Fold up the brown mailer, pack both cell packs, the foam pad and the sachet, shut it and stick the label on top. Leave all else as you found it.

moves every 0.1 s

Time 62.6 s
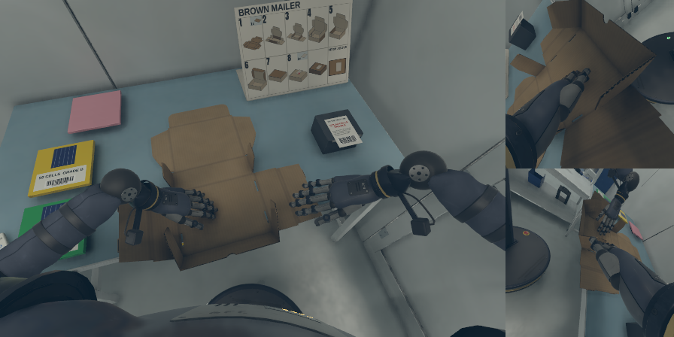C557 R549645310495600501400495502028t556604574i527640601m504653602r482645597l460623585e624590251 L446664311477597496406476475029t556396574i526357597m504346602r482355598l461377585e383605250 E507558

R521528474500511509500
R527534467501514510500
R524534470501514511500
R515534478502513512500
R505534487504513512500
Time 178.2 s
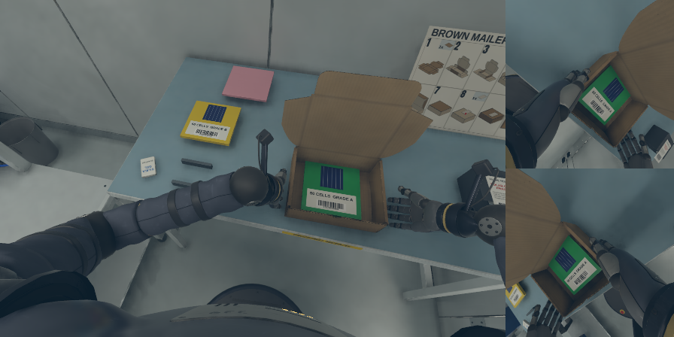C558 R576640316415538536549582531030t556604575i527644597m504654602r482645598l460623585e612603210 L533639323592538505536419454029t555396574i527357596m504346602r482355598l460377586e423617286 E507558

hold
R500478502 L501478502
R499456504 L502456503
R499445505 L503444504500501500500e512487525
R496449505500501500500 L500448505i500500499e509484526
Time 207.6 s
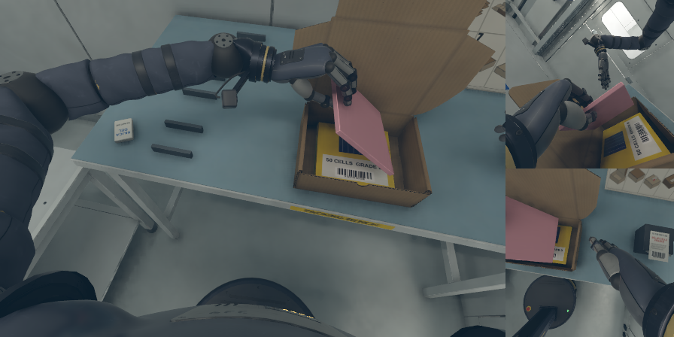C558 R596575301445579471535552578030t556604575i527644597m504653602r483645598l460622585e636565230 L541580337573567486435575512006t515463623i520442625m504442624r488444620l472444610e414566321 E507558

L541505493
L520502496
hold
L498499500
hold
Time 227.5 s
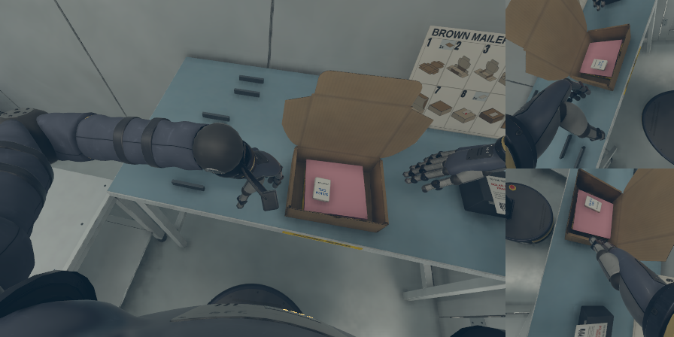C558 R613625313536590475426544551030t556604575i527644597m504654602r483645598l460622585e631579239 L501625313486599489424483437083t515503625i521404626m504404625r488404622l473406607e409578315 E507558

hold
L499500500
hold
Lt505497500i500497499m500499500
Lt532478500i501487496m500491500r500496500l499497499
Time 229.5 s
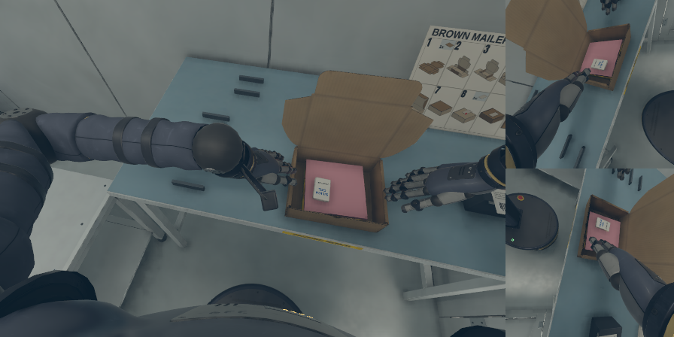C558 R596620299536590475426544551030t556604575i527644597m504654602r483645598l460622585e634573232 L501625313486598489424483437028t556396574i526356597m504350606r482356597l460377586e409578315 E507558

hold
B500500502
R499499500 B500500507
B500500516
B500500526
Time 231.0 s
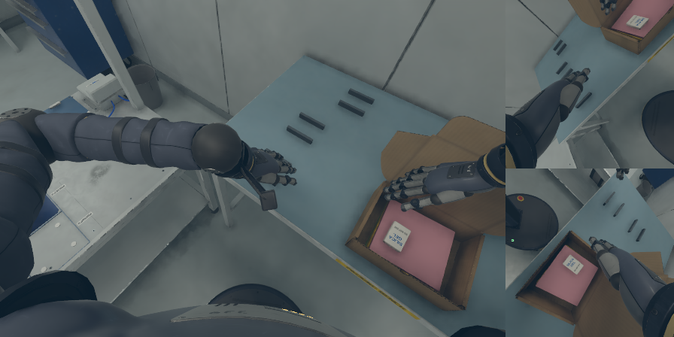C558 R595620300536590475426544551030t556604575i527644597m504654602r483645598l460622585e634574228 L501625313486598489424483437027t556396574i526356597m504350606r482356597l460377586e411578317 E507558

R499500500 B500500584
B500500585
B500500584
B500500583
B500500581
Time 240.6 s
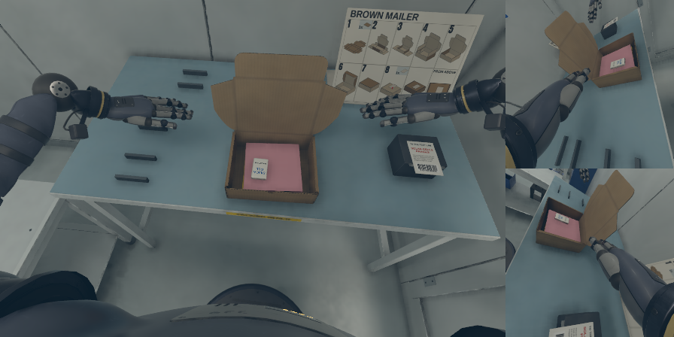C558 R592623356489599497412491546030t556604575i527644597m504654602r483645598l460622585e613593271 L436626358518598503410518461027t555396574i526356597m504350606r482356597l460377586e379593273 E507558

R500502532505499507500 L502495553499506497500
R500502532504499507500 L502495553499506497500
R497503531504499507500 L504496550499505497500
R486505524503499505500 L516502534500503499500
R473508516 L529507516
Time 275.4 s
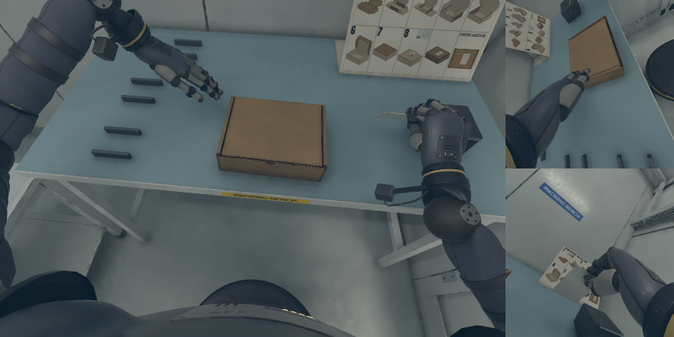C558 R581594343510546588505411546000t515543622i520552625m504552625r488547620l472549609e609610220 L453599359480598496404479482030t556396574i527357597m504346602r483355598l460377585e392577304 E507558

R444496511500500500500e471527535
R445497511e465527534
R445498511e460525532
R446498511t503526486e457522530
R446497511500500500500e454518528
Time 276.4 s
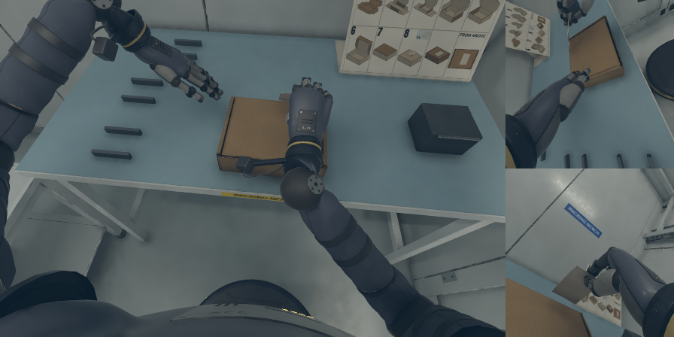C558 R523592355512546588506411546000t514542622i519552625m506552625r488548620l472549609e568627254 L453599359480598496404479482030t556396574i527357597m504346602r483355598l460377585e392577304 E507558

R468498506t503524488i500480490m499489494r500498499e479497519
Rt504527486i499478489m500488493
Ri498479489
hold
hold
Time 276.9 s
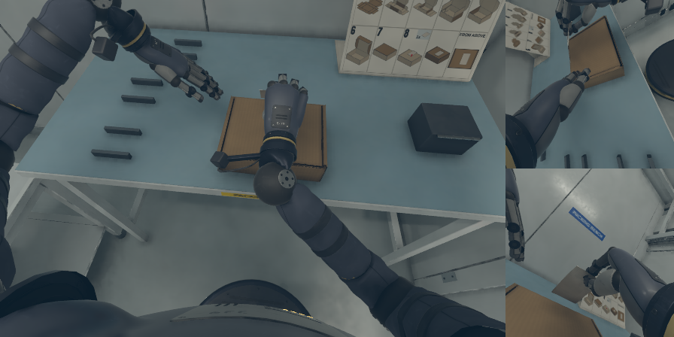C558 R511591357512546588506411546000t515543622i521551625m507552625r488546620l472549609e563626259 L453599359480598496404479482030t556396574i527357597m504346602r483355598l460377585e392577304 E507558

hold
R500508500
R501515500
R501517499
R500515498
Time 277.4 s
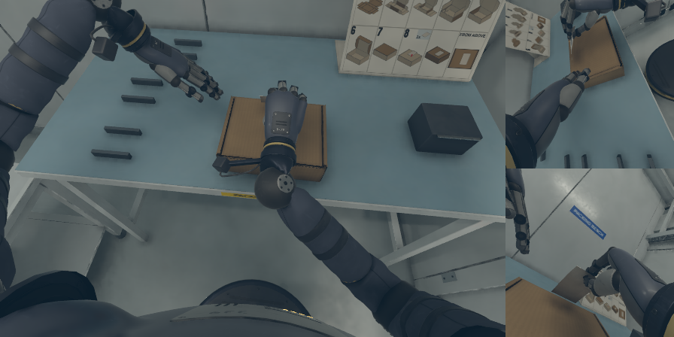C558 R512596357512546588506411546000t515543622i521551625m507552625r488546620l472549609e564627257 L453599359480598496404479482030t556396574i527357597m504346602r483355598l460377585e392577304 E507558

R499512496499500500500
R499508494
R499506492499500501500
R499506491499500501500
R499507492498500500500
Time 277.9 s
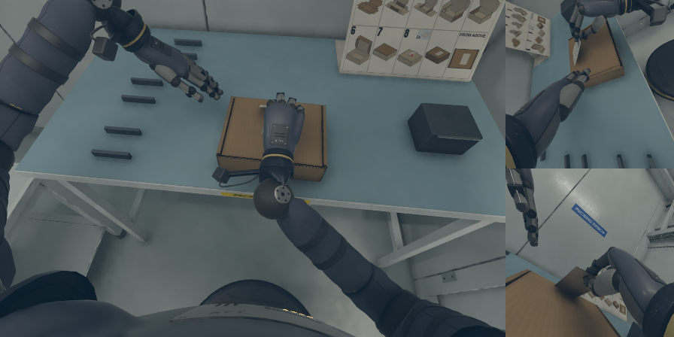C558 R511600354511548587506412547000t515543622i521551625m507552625r488546620l472549609e565628253 L453599359480598496404479482030t556396574i527357597m504346602r483355598l460377585e392577304 E507558

R499508493
R499508493499500500500
R500508494499500500500
R500508494498500500500t504526487m498487492
R499509495497500500500
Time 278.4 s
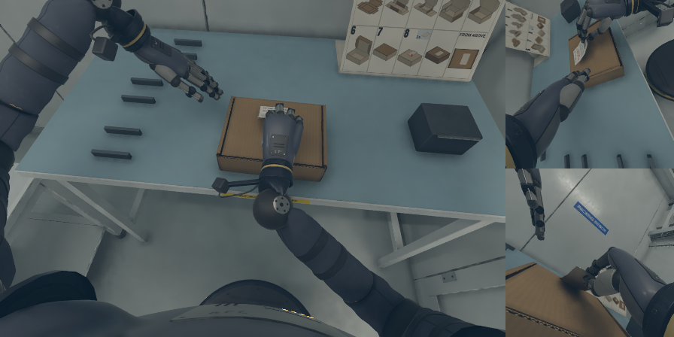C558 R511605350511550586506414550000t515543622i521551625m506552625r488546620l472549609e565628250 L453599359480598496404479482030t556396574i527357597m504346602r483355598l460377585e392577304 E507558

R499509496497500501500
R500509496497500501500
R500509496496500501500m500488493
R500508496494500501500
R500507497494500501500
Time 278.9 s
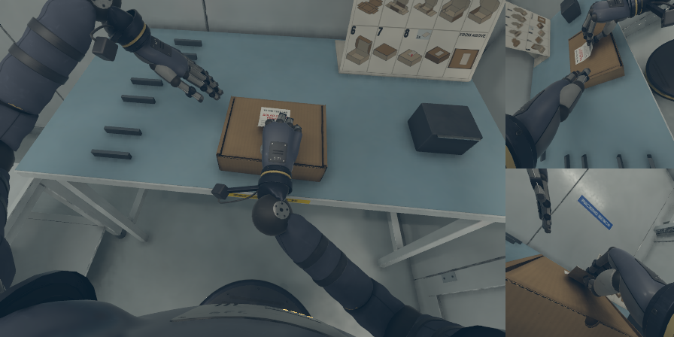C558 R511610347511557582507418556000t515543622i521551625m501551625r488546620l472549609e565629247 L453599359480598496404479482030t556396574i527357597m504346602r483355598l460377585e392577304 E507558

R499507497494500500500i498478489m503491495
R499505497496500500500
Ri498477488m503490494r500498499
hold
hold
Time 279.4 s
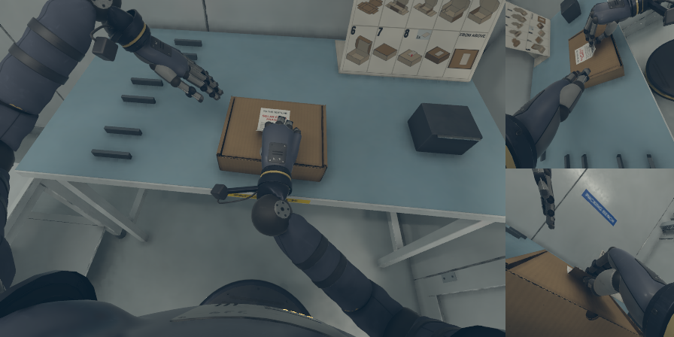C558 R510612347510561579508421560000t516543623i521552626m502552625r487548620l472549609e564629246 L453599359480598496404479482030t556396574i527357597m504346602r483355598l460377585e392577304 E507558

Rm502489494r501496498 L521507498
L542513495
L554516494
L553515495
L550516495
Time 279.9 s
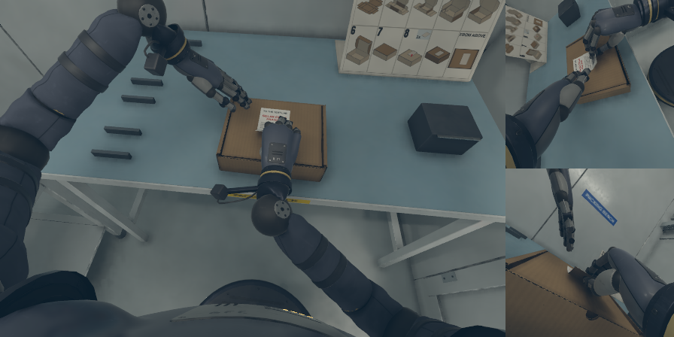C558 R510612346510561579507421560000t515543623i521551626m501551625r488548620l472549609e564629246 L472605357479598496404479482030t556396574i527357597m504346602r483355598l460377585e403581310 E507558

Rt502525487r501495498 L544517496
L528520497
L511523498
L499522499
L495518499
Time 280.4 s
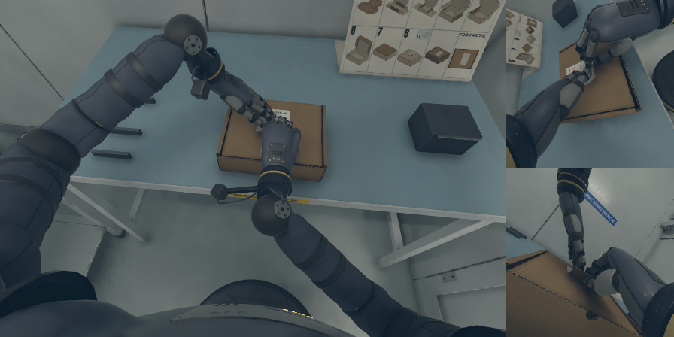C558 R510612347510561579507421560000t515542623i521551626m501551625r488547620l472549609e564629247 L485615356480598496404480482031t556396574i527357597m505345600r483355598l460377585e411587311 E507558

L496512499
Rr501495497
hold
L499506500i500501502m499505506
R501500501498501500500t501519492i498483492m503492496r501496498 Lm499506507
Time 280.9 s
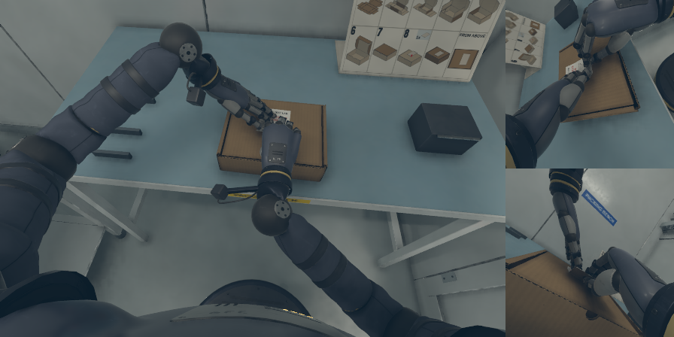C558 R510612347510561579507421560000t515542623i521551625m501551625r487546620l472549609e564629247 L484617356483599497403483482032t556396574i526355596m505342596r482354597l460377585e409588310 E507558

R502498501492501501500t500507498i500494498m501497499r501499499 Li501501501m499506508
R501496500486500503500t500499500i499501500m500501500r500501500l500501500 Li501502501m499508510
R499496494488500502500t499498500i498502500m499502500r500503500l500503500 Lm499508509
R498496486494500501500t499497499i499503499m499503499r499504500l500504500 Lm499508509
R497496481t499497499i500504499m499504499r500505500l500505500 Lm498509510
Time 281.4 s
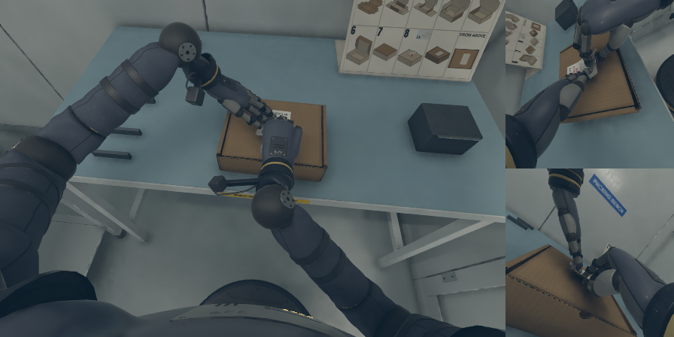C558 R510612344509573568510431572000t516539623i521554626m501553625r487549620l472552609e560629247 L484617355484599497403484482031t556396574i527357598m506344599r483355598l460377585e409588309 E507558

R496494479499500500500t499488500i500512499m500513500r500516501l500514500
R496488479498500500500t499486501i500512500m501511501l500512500 Li499500498m495509510
R497482481t500492501i500508500r500510501 Li499499497m496510511
R497477481t500499501i500502501r500504501l500505500 Li500499496
R498474482m502501500r500502501 Lm496511512
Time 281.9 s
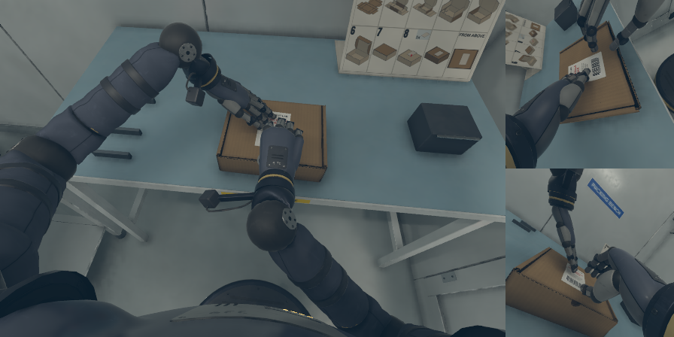C558 R509604333509574567510433573024t515527624i521566625m502565625r487565621l472566609e557630243 L484617356484599498403484482030t556396574i527358599m506344599r483355598l460377585e409588310 E507558

R498482489 Li500499497m496512513
Li500499500m496513513
Li500501502m496513514
Li500500501m496514514
hold
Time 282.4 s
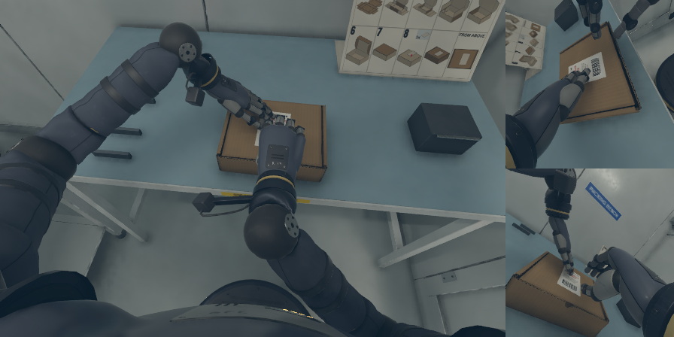C557 R508599330509574567510433573023t515528624i521566626m504566625r487566622l472568609e554630244 L484617356484599498403484483030t556396574i527358597m505345600r483355598l460377585e409588310 E507558

hold
R500500502 Lm496514514
R500500503
Lm496515514
hold
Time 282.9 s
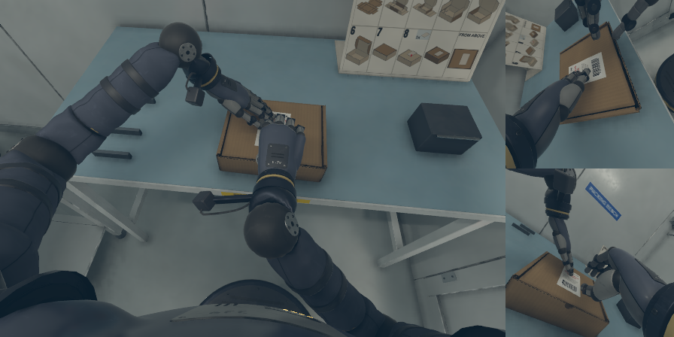C557 R508599330509574567510433573023t515528624i521566626m504566625r487566622l472568609e554630244 L484617356484599498403484483030t556396574i527357597m505345600r483355598l460377585e409588310 E507558

Lm495515515
Lm495515514
R509498506t500492500i500508500m500508501r500508500l500508500e514498511 L497504498m495516515
R526494514t500485500i500514500m500514501r500514500l501513500e538493529 L498498494
R541490520m500513500r500511500e550489533 L499496489
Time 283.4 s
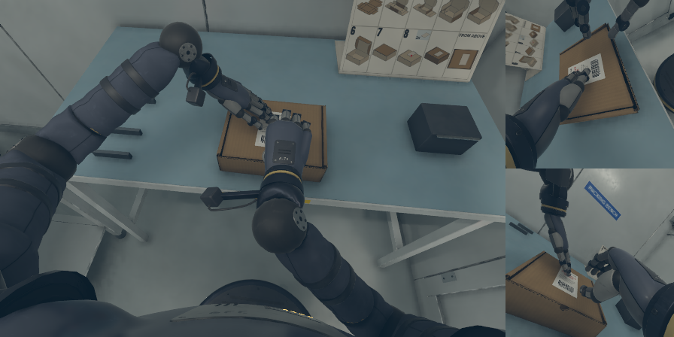C558 R513598333509574567510433573038t515521625i521573626m504573626r487573622l472575610e561629250 L485616354484599498403483482029t556396574i527357597m500349604r483355598l460377585e409588310 E507558

R546488522r500507500l500507500e545489522 L501498484
R545487521 L501501481m500511509
R543487520l500502500 L499504482m503509507
R543487520 L498509487m505507506
R544488520 L496514493m507505505
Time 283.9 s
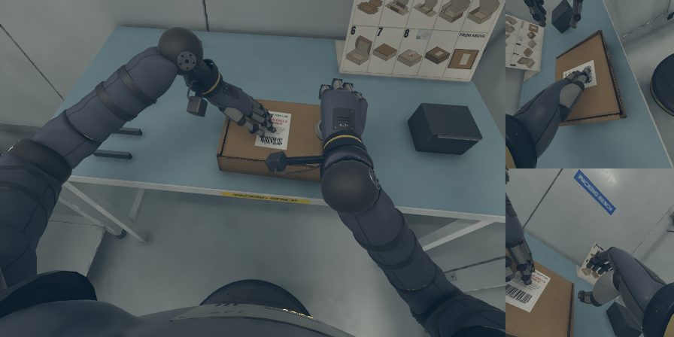C558 R537592344509574566510433574052t515513624i521580626m504581625r487580622l473583610e582622257 L485615347482598498403482481026t556396574i527357597m494354608r482355597l460377585e407589308 E507558

R535491516 L496511493m509504505
R517496508 L497503487m510504505
R504499502 L499499482m512504505
L499500480m511504504
L498505483m510503503
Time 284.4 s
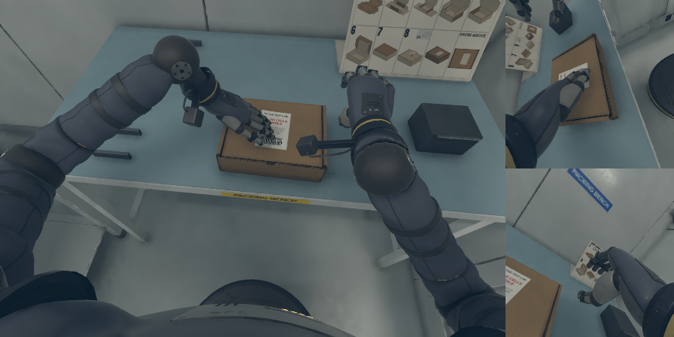C558 R546589348509574567510433573053t515513624i521580626m504581625r487580622l473583609e590619258 L484615341482598497404482481027t556396574i527357597m502351607r482355598l460377585e404590306 E507558

L496511490m509503503
L495506495m509502502
L495490497m509503503
L487478501
L472474506m500501501
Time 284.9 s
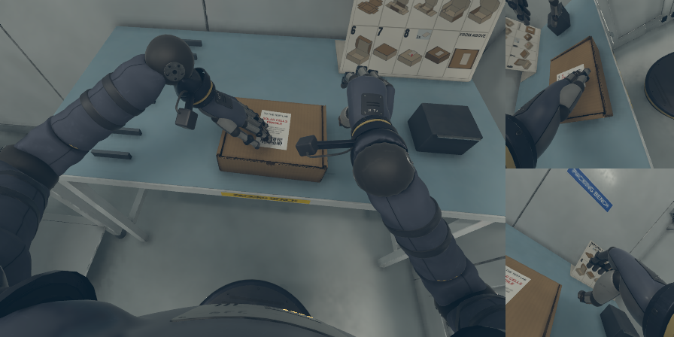C558 R546589348509574567510433573053t515513624i521580626m504581625r487580622l473583609e590619258 L482613339481598497404481481028t556396574i527357597m511350606r482355598l460377585e402588305 E507558

L460477509m494497497
L455479509m493496496
L455479510
L456479510
L456480510
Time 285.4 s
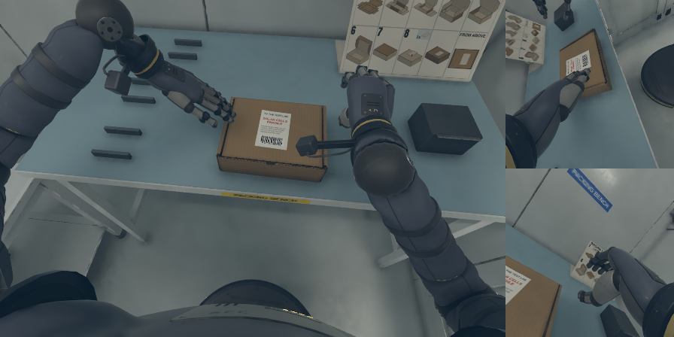C558 R546589348509574567510433573053t515513624i521580626m504581625r487580622l473583609e590619258 L459600344480598496404480482029t556396574i527357597m505347603r483355598l460377585e388579299 E507558

R500500500 L455480509
L455481509
L456481510
L466485508
L484492504
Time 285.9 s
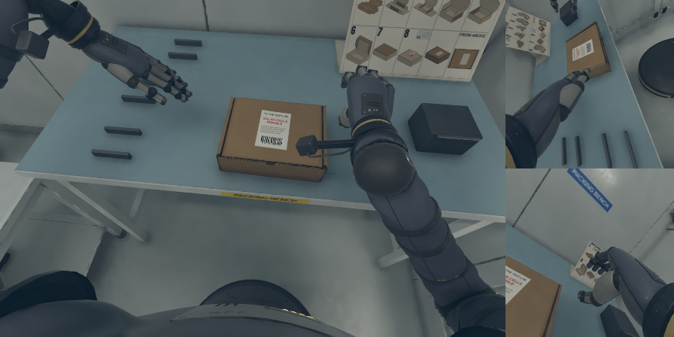C558 R546589348509574567510433573053t515513624i521580626m504581625r487580622l473583609e590619258 L436590348480598496404480482029t556396574i527357597m505347603r483355598l460377585e380572293 E507558

hold
hold
L500500500
hold
hold
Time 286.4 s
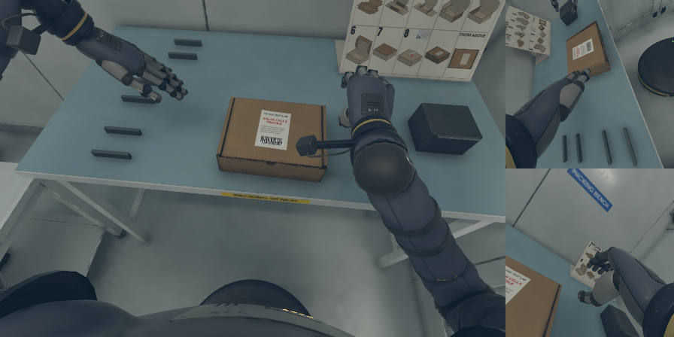C558 R545589348509574567510433573053t515513624i521580626m504581625r487580622l473583609e590619258 L435590349480598496404479482029t556396574i527357597m505347603r483355598l460377585e379571293 E507558

R500500499 L499500500
hold
R500500499 L499500500
hold
hold
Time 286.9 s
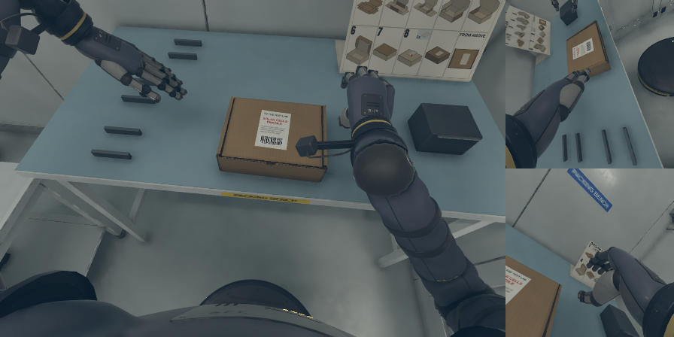C558 R545589348509574567510433573053t515513624i521580626m504581625r487580622l473583609e590619258 L435590349480598496404479482029t556396574i527357597m505347603r483355598l460377585e379571293 E507558

hold
hold
hold
hold
hold
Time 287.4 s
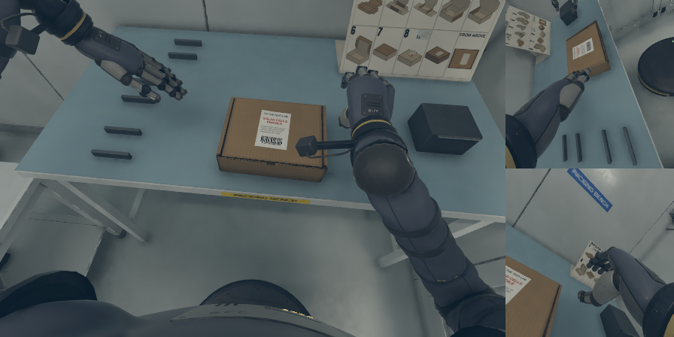C558 R545589348509574567510433573053t515513624i521580626m504581625r487580622l473583609e590619258 L435590349480598496404479482029t556396574i527357597m505347603r483355598l460377585e379571293 E507558

done
